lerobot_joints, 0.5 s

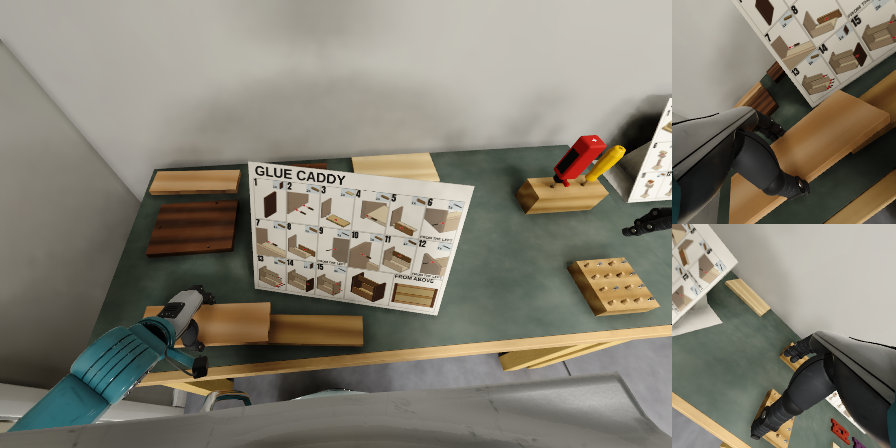R joints -30 39 61 127 68 -86 -9, 271 -506 1064, 0 0 -100, 100 0 0, 96, tips 15 -12 123, 21 106 124, 4 106 125. L joints -19 40 -22 130 0 -62 43, 304 243 860, 0 1 -100, -100 3 0, 74, tips 15 -5 125, 21 -93 127, 4 -94 125. Torso joints 409. Base. Head -5 55. Camera 110 -6 1455, 57 -5 -82, -9 -100 0
{"right_j1.pos": -29.9, "right_j2.pos": 39.3, "right_j3.pos": 60.7, "right_j4.pos": 127.0, "right_j5.pos": 68.0, "right_j6.pos": -86.3, "right_j7.pos": -9.1, "right_grip.pos": 100, "right_thumb_x.pos": 15.0, "right_thumb_y.pos": -11.9, "right_thumb_z.pos": 123.1, "right_index_x.pos": 21.2, "right_index_y.pos": 105.6, "right_index_z.pos": 124.3, "right_middle_x.pos": 4.0, "right_middle_y.pos": 106.2, "right_middle_z.pos": 125.3, "left_j1.pos": -18.9, "left_j2.pos": 39.9, "left_j3.pos": -21.8, "left_j4.pos": 129.6, "left_j5.pos": -0.4, "left_j6.pos": -62.2, "left_j7.pos": 43.1, "left_grip.pos": 77, "left_thumb_x.pos": 15.0, "left_thumb_y.pos": -5.1, "left_thumb_z.pos": 124.8, "left_index_x.pos": 21.3, "left_index_y.pos": -93.3, "left_index_z.pos": 126.5, "left_middle_x.pos": 3.6, "left_middle_y.pos": -94.0, "left_middle_z.pos": 125.3, "t1.pos": 409.0, "forward.pos": 0.0, "left.pos": 0.0, "turn_left.pos": 0.0, "pan.pos": -4.9, "tilt.pos": 55.0}

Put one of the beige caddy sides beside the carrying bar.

{"right_j1.pos": -29.9, "right_j2.pos": 39.3, "right_j3.pos": 60.7, "right_j4.pos": 127.0, "right_j5.pos": 68.1, "right_j6.pos": -86.4, "right_j7.pos": -9.1, "right_grip.pos": 100, "right_thumb_x.pos": 15.0, "right_thumb_y.pos": -11.9, "right_thumb_z.pos": 123.1, "right_index_x.pos": 21.2, "right_index_y.pos": 105.6, "right_index_z.pos": 124.3, "right_middle_x.pos": 4.0, "right_middle_y.pos": 106.1, "right_middle_z.pos": 125.3, "left_j1.pos": -14.9, "left_j2.pos": 25.4, "left_j3.pos": -33.9, "left_j4.pos": 129.6, "left_j5.pos": -13.7, "left_j6.pos": -70.9, "left_j7.pos": 40.4, "left_grip.pos": 61, "left_thumb_x.pos": 17.5, "left_thumb_y.pos": -40.8, "left_thumb_z.pos": 120.0, "left_index_x.pos": 20.3, "left_index_y.pos": -72.4, "left_index_z.pos": 127.3, "left_middle_x.pos": 3.9, "left_middle_y.pos": -78.5, "left_middle_z.pos": 124.2, "t1.pos": 408.1, "forward.pos": -0.1, "left.pos": 0.0, "turn_left.pos": 0.0, "pan.pos": -4.8, "tilt.pos": 54.9}
